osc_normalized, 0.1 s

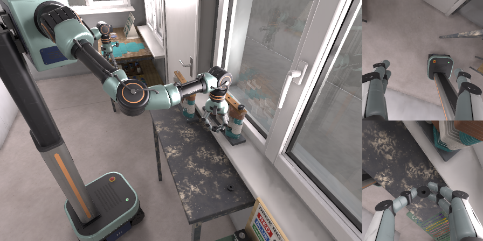R 450 -595 186, 2 -1 -100, 53 -85 2, 19, tips 0 -19 145, 12 18 146, -12 17 146. L 423 326 175, 0 0 -100, 0 -100 0, 126, tips 0 75 145, 12 -74 147, -12 -74 147. Base. Camera -112 -1030 782, 51 59 -62, 76 -65 0

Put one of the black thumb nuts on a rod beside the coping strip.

[0.055, 0.113, 0.031, -0.007, -0.004, 0.093, 0.93, 0.000, 0.000, 0.000, 0.000, 0.000, 0.000, 0.000, 0.000, 0.000, 0.000, 0.000, 0.000, 0.000, 0.000, 0.000, -1.00, 0.000, 0.000, 0.000, 0.000, 0.000, 0.000, 0.000, 0.000, 0.000, 0.000, 0.000, 0.000]
